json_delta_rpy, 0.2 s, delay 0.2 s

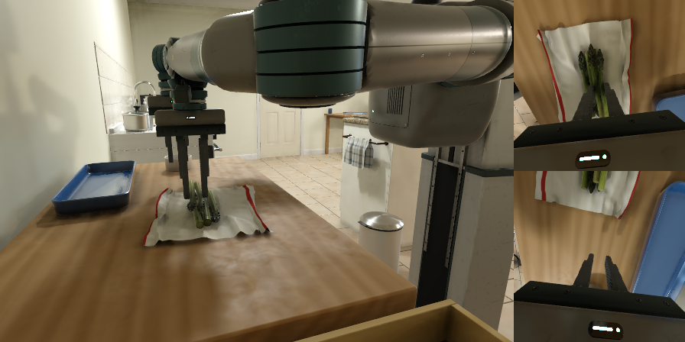R 671 -105 71, 0 -1 -100, 98 19 0, 28. L 604 133 44, 0 0 -100, 99 13 0, 25. Base. Camera 539 742 235, -10 -96 -24, -99 11 -2

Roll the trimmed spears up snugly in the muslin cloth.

{"left": {"position": {"x": -5.2, "y": -1.2, "z": -1.3}, "rotation": {"roll": 0.0, "pitch": -0.1, "yaw": 0.4}, "grip": 0.18}}
